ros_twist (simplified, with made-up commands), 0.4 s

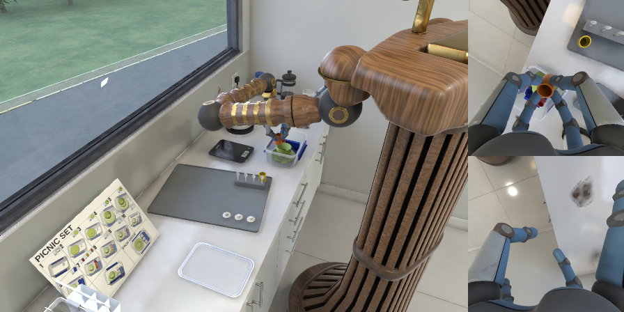R 695 -539 168, -1 2 -100, 85 -53 -2, 53, tips 0 -37 179, 146 0 158, 0 36 179, -146 0 157. L 559 27 217, -18 -17 -97, -24 96 -12, 30, tips 0 24 179, 24 0 179, 0 -25 178, -26 0 179. Base. Camera -478 1032 1102, 67 -47 -57, -59 -81 -2

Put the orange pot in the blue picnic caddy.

right_twist: {linear: {x: 0.000, y: 0.000, z: 0.000}, angular: {x: 0.00, y: 0.00, z: 0.00}}
right_gripper: {position: 0.053}
right_thumb: {thumb_x: 0.000, thumb_y: 0.000, thumb_z: 0.000}
right_index: {index_x: 0.000, index_y: 0.000, index_z: 0.000}
right_middle: {middle_x: 0.000, middle_y: 0.000, middle_z: 0.000}
right_ring: {ring_x: 0.000, ring_y: 0.000, ring_z: 0.000}
left_twist: {linear: {x: 0.068, y: -0.209, z: -0.033}, angular: {x: -0.01, y: 0.03, z: -0.57}}
left_gripper: {position: 0.015}
left_thumb: {thumb_x: 0.000, thumb_y: 0.000, thumb_z: 0.000}
left_index: {index_x: 0.000, index_y: 0.000, index_z: 0.000}
left_middle: {middle_x: 0.000, middle_y: 0.000, middle_z: 0.000}
left_ring: {ring_x: 0.000, ring_y: 0.000, ring_z: 0.000}
cmd_vel: {linear: {x: 0.000, y: 0.000}, angular: {z: 0.000}}
